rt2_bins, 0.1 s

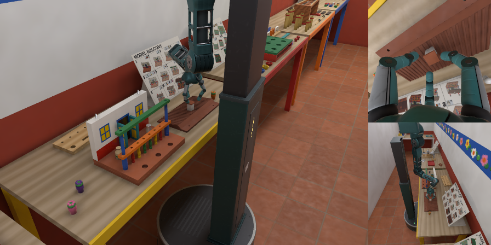R 186 -180 86, 0 0 -100, 91 41 0, 54, tips 0 -36 153, 31 18 153, -30 18 153. Base. Camera -396 1035 774, 39 -76 -53, -89 -46 0

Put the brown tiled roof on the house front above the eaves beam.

0 128 128 127 128 128 128 161 128 128 128 128 128 128 128 128 128 128 128 128
